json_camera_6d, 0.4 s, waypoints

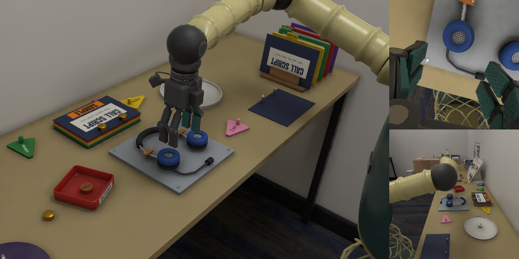R -36 6 1141, -8 83 55, 59 -40 70, 78. Base. Camera 761, 9 -83 -54
{"arm": {"position": [-0.036, 0.006, 1.141], "rotation": [-0.806, -0.376, 0.457, 0.586, -0.403, 0.703], "gripper": 0.078}, "base": [0.000, 0.000, 0.000]}

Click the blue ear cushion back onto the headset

{"arm": {"position": [-0.019, -0.012, 1.116], "rotation": [-0.806, -0.377, 0.456, 0.586, -0.402, 0.704], "gripper": 0.078}, "base": [0.000, 0.000, 0.000]}
